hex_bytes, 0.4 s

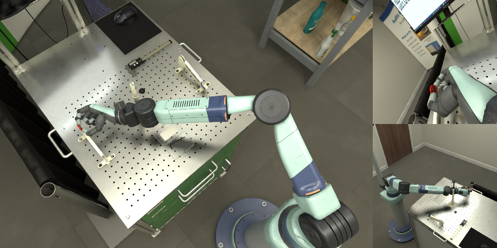R -350 832 357, -75 29 -59, -62 0 79, 9, tips 17 29 107, 18 63 108, 7 44 68, -10 41 60, -21 40 54. Camera 914, 0 91 41, 100 -1 0

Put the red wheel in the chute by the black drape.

7DB8117FD800800800F09800800800800800800800800800800800800800800800
